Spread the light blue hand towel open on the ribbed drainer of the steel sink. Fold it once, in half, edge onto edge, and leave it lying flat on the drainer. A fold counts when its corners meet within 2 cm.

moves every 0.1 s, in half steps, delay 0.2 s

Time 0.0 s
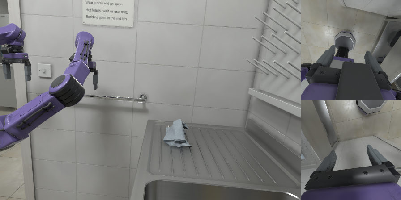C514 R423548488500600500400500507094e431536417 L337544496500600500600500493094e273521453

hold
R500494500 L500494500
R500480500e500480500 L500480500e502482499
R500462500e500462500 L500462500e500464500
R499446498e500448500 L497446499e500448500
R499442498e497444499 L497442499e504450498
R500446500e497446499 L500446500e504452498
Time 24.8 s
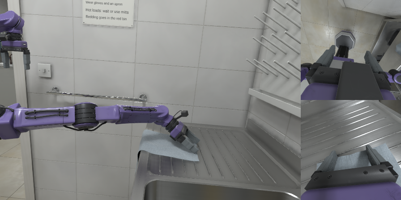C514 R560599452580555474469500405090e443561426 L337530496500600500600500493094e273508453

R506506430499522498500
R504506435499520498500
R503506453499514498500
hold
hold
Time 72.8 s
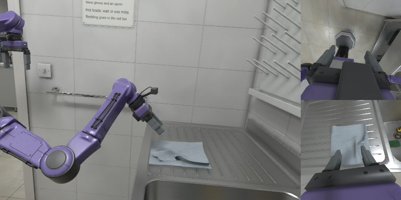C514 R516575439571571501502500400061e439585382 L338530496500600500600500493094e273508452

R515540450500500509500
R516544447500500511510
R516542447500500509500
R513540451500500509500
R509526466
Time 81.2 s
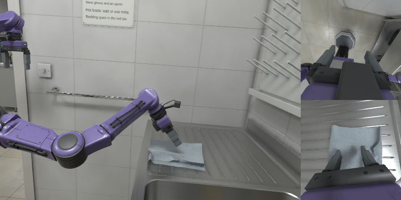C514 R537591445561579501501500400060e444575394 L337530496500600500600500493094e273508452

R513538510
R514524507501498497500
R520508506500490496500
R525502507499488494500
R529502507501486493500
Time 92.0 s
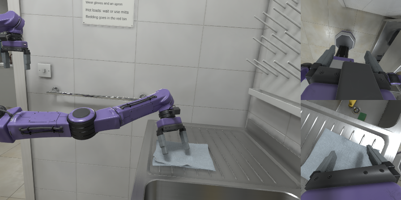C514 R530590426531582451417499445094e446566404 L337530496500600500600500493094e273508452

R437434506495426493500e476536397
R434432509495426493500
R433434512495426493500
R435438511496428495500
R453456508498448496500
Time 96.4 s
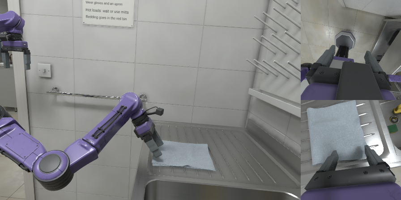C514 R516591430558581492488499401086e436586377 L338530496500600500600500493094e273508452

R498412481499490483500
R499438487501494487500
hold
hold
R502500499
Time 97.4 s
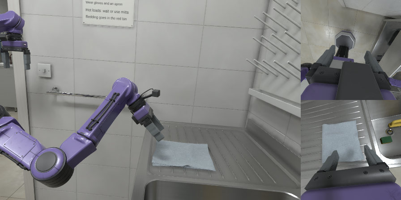C514 R515576427567574496493500400072e436583375 L337530496500600500600500493094e273508452

R495560474503500512478
R493558475505500511500
R492556477505500511493
R494550481504500509500
R496544486
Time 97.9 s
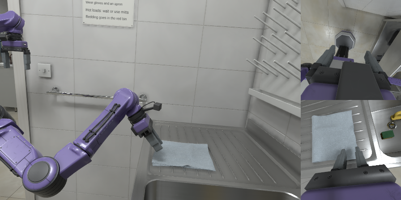C514 R514589421560580498493503400023e432590371 L338530496500600500600500493094e273508452

R499538492502500504500
R498534496
R499530498
R498528501
R500518500
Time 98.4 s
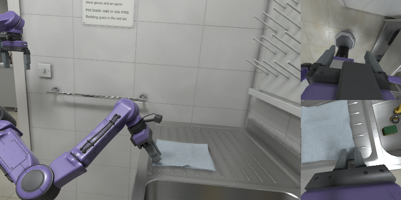C514 R513598419557582499493504400023e429595370 L337530496500600500600500493094e273508452

hold
R500504500
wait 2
R501504497498500501500
R500504496498500501493
R499504494
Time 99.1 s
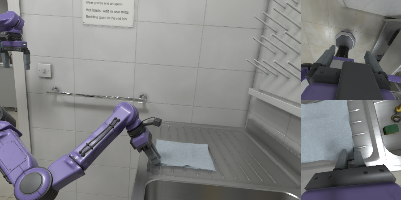C514 R513600419558582499493504400022e428596370 L337530496500600500600500493094e273508452

R501504493
hold
hold
hold
R501504497498500501497
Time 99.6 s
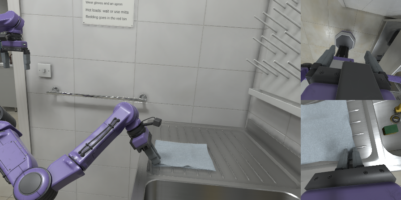C514 R513600418558582499493503400016e428596369 L337530496500600500600500493094e273508452

hold
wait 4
R501496497
R502486499
R500474500
R500466504500500500523
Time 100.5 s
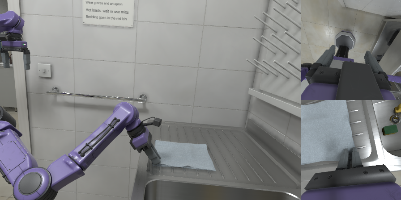C514 R513599418558582498493503400013e428595369 L337530496500600500600500493094e273508452

R501454508498500496500
R505446515499500492540
R507436521497500488529
R509428526495500485536
R508422529495500485500
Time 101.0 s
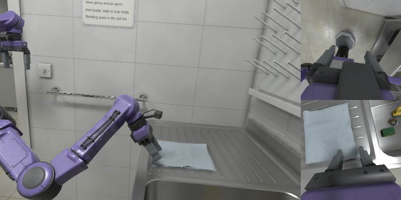C514 R514590420560580498493502400065e432590371 L337530496500600500600500493094e273508452

R508424529495500485500
R504448520498500490500
hold
hold
R502500499
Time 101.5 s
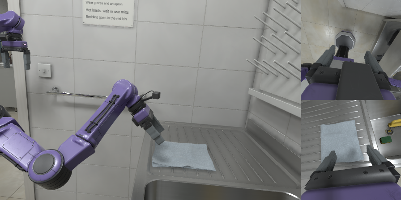C514 R516576425567574496494500400094e436584374 L337530496500600500600500493094e273508452

hold
R496498500499500498500
R470488496500500496500
R441476491499500494500
R422468486500500491500
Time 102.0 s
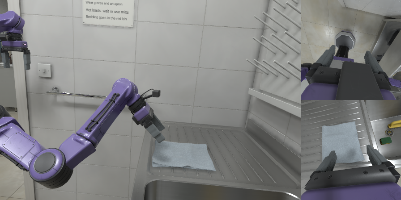C514 R516575425568573495493500400094e435584374 L338530496500600500600500493094e273508452

R416466487499500492500
R416466487499500492500
R421470489499500492500
R446480491
hold
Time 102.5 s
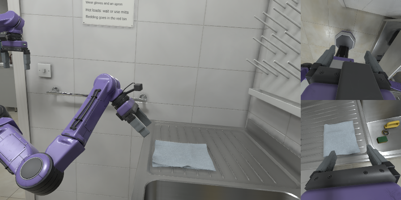C514 R499568423573568495494500400094e430583365 L337530496500600500600500493094e273508452

hold
R500500500
hold
R502502505500500500495
R521520532500500504500
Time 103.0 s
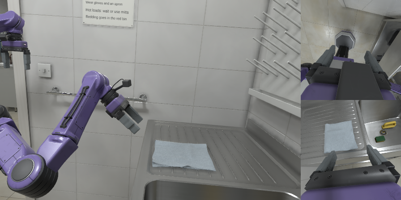C514 R494567422574567495494500400094e429583364 L338530496500600500600500493094e273508452

R541540563500500511495
R556554587500500515500
R561558593501500517495
R560558596501500517500
R559556594500500515495
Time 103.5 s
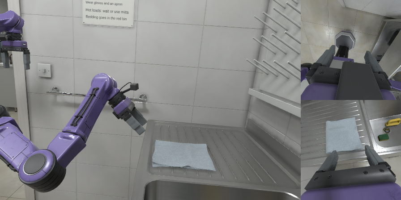C514 R501574433569572495493499400079e436581374 L338530496500600500600500493094e273508452

R559556594500500515500
R556556589500500515500
R547554567501500513500
R530550539
R515544509503498503500
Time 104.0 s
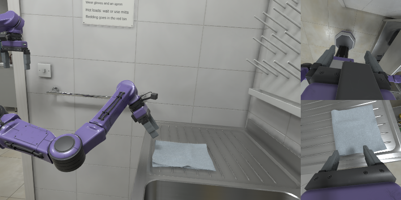C514 R514587453559581494493498400074e444576391 L338530496500600500600500493094e273508452

R505540491503498501500
R499532483
R499526483
R498522486
R498520486
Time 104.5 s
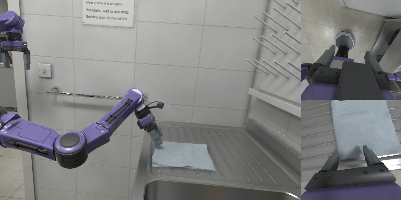C514 R517596455557582495493499400074e443578390 L338530496500600500600500493094e273508452

R498518490
R499514494
R499508498
R499506498500500500497
hold
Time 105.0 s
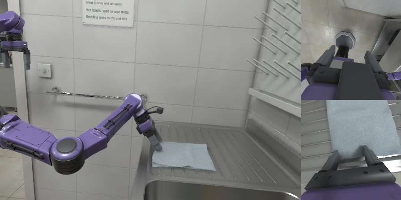C514 R517600452557582496494499400074e442581388 L337530496500600500600500493094e273508452

R502506499498500501500
hold
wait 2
R500506496
R501506493498500501507
R500506491
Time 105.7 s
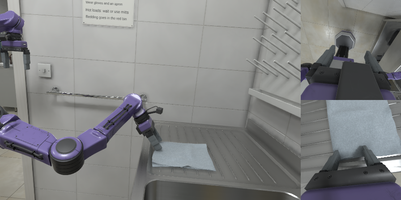C514 R517600452558582496494499400071e442581388 L337530496500600500600500493094e273508452

R502506490498500501507
R502506490
R502506490498500501506
hold
hold
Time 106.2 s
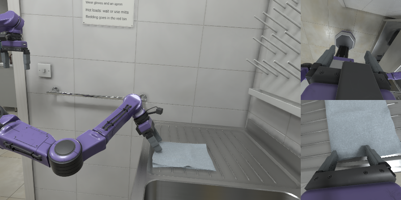C514 R517600450558582496494499400090e441582386 L337530496500600500600500493094e273508452

R501506497
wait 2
R501494497
R501482497
R501470493
R500464485
R496460467499502498500
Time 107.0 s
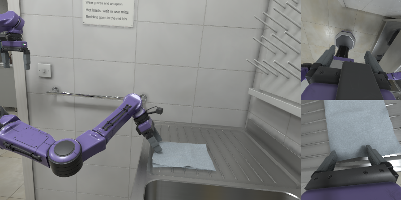C514 R517598450557582496494499400091e441581386 L338530496500600500600500493094e273508452

R495460448501502497500
R495460434502500495500
R496460427502500495504
R496458425499500494500
R494460433
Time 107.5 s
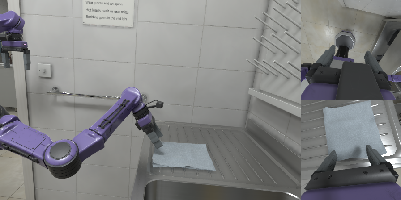C514 R516589440559581496494500400091e439582380 L338530496500600500600500493094e273508452

R495472454498500496500
R498486477
hold
hold
hold
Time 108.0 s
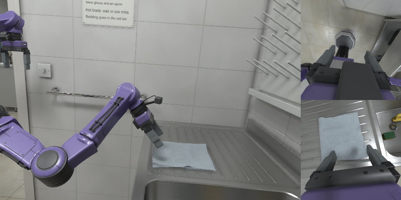C514 R515583429562579496494500400094e437583375 L337530496500600500600500493094e273508452

hold
hold
R497522503501504502485
R495546504501506506470
R495562504500508509500
R495560504499506507500
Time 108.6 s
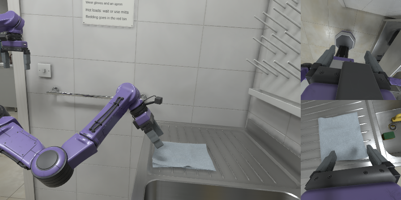C514 R515585429561579495492500400076e436584375 L337530496500600500600500493094e273508452

R497552503498504505500
R497544503499502503500
R498536501
R498530501500500500497
R500520500500500500497
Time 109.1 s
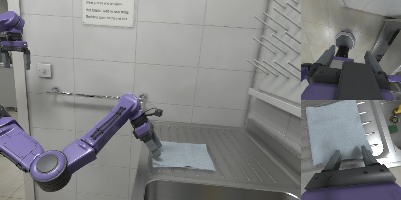C514 R515597430557582492488498401064e435587375 L337530496500600500600500493094e273508452

hold
R500506496
R501506493499500503507
R500506491
R500506489499500503507
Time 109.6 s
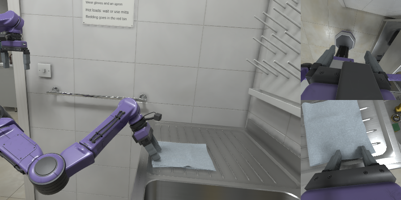C514 R514600430558581493488499401063e434588374 L337530496500600500600500493094e273508452

R500506489
R500506489500500500507
hold
hold
hold
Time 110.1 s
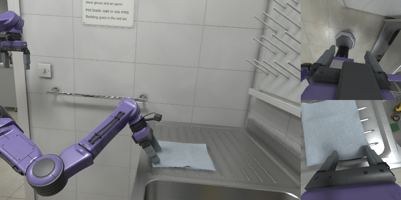C514 R514600428557582493489500401082e433589373 L337530496500600500600500493094e273508452

R501504497
R501494497
R503480497
R503464497
R500452496498500496507
R500434491499496492500
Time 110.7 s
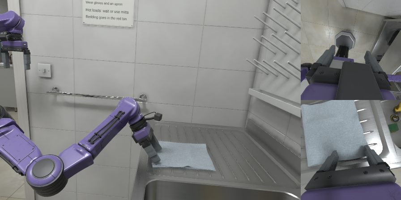C514 R515597428557582493488499401082e434588373 L338530496500600500600500493094e273508452

R500422485499494487512
R503414481500492485500
R503416481501494482500
R503442486
R499470494499498494500
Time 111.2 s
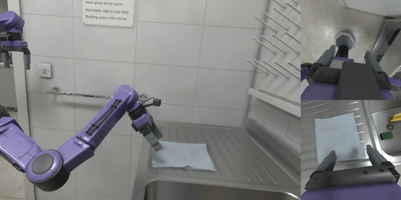C514 R515582425564577495492500400094e435584373 L338530496500600500600500493094e273508452

hold
hold
hold
R472488497500500496500
R446474495499500492500
R424464492500500489500
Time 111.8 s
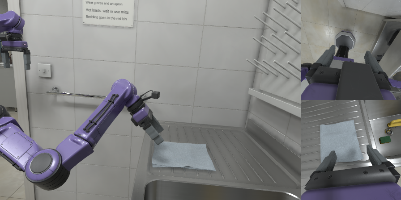C514 R515576424567574496494500400094e434583372 L338530496500600500600500493094e273508452

R418460492500500489500
R420462492500500489500
R425466494498500490500
R448476497499500494500
hold
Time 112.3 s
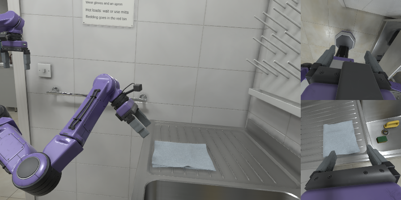C514 R498569422573568496494500400094e430582364 L337530496500600500600500493094e273508452

hold
hold
hold
hold
hold
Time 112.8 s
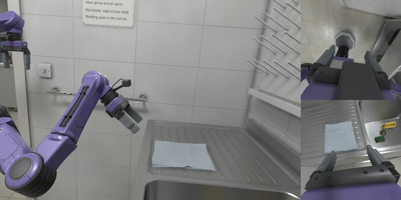C514 R494566422574567495494500400094e429581363 L338530496500600500600500493094e273508452

hold
hold
hold
hold
hold
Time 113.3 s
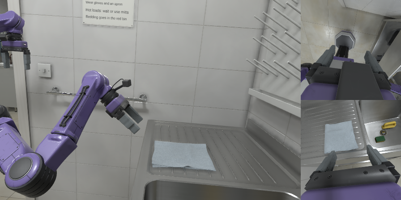C514 R494566422574567495494500400094e429581363 L338530496500600500600500493094e273508452

hold
hold
hold
hold
hold
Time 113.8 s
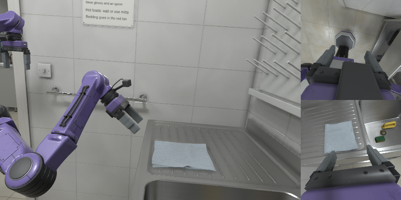C514 R494566422574567495494500400094e429581363 L337530496500600500600500493094e273508452

done
